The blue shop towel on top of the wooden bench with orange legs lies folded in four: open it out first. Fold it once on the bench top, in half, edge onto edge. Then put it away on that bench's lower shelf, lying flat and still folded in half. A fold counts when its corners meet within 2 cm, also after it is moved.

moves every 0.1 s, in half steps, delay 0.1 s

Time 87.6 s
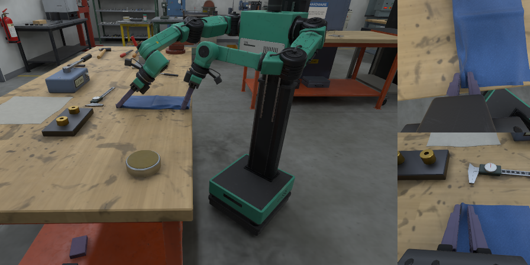C529 R416596475429570492501512599005e490532541 L481597473462592500502501600008e577549461

R502500501500500504497 L501504498500500496500
hold
R501502503499502502500 L502504501500500496500
R501502503501502503500
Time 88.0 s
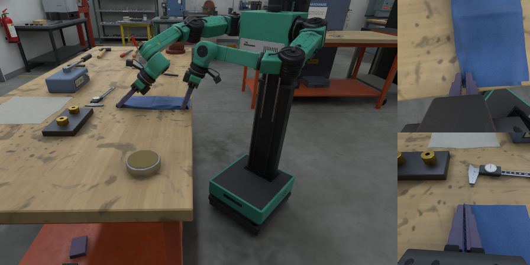C529 R416596475427568493501512599002e491532541 L481597473464593500502500600008e576548462

R501500503501500503500 L503504499500498496500
hold
hold
hold
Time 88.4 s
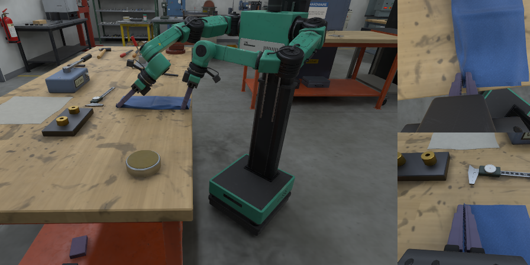C529 R416596475426567493501511599002e491531540 L481597473466594500501500600008e575548462

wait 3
L502502501
R503488503500498496500 L504492502499500502500
R507474505498498488500 L505478504e506486491
R509454510498498480500 L505456509500500506500
